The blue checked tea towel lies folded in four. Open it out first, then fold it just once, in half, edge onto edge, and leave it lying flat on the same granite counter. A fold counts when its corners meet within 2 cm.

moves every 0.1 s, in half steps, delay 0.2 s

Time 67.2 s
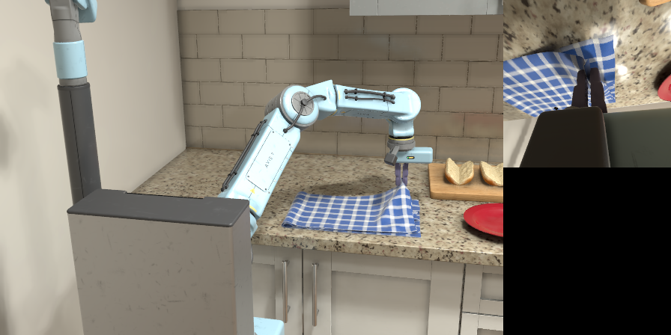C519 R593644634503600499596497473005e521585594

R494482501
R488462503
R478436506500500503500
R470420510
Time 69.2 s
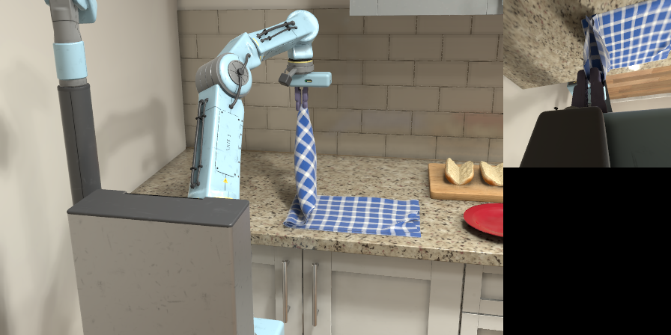C519 R524597653500600501596500473005e482564586

R400514529
R402520528
R402528528
R404536527e445514508
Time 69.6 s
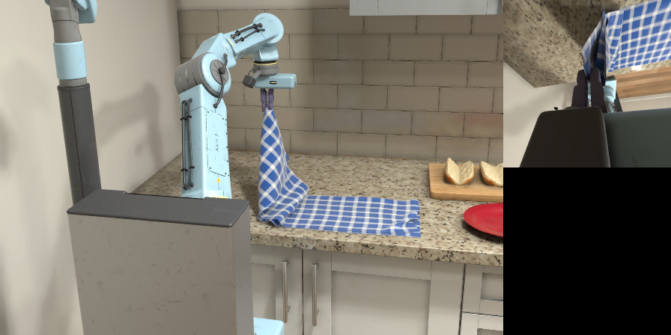C519 R505599658500600501596500473005e473564585

R406544526e444518510
R410550524e449518511
R417556522
R420564522
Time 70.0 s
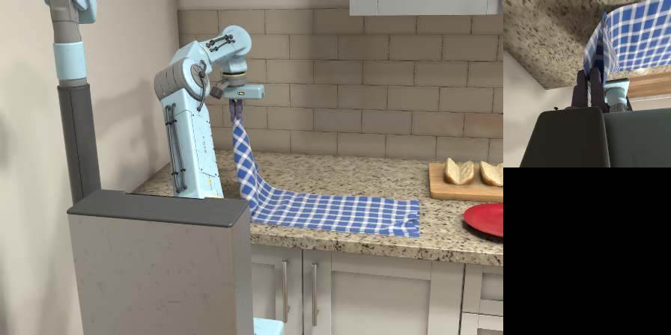C519 R484608664500600500596500473005e462567587

R428570521
R435576518
R449574514
R464568510
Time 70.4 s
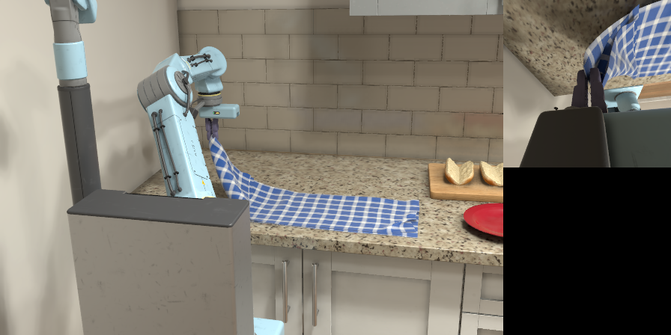C519 R466624669500600500596500473005e450573589

R477564507e473524512
R478562506e473524512
R482562504
R486560505
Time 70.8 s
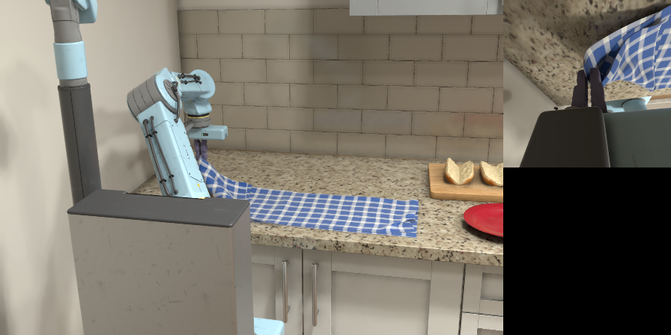C519 R459639671500600500596500473005e444578592

R488556503
R490544503
R494524501
hold
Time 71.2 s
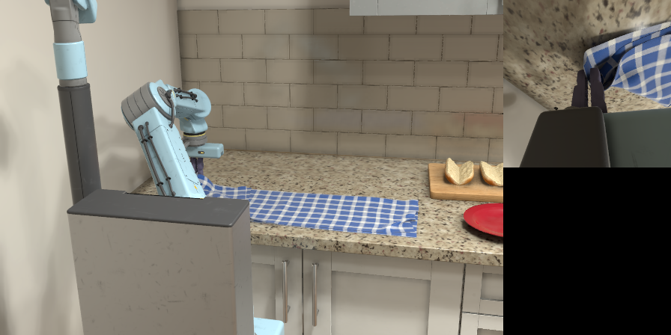C519 R457651672500600500596500473005e441582594

hold
hold
R497498500498500499510
R494498501498500499512
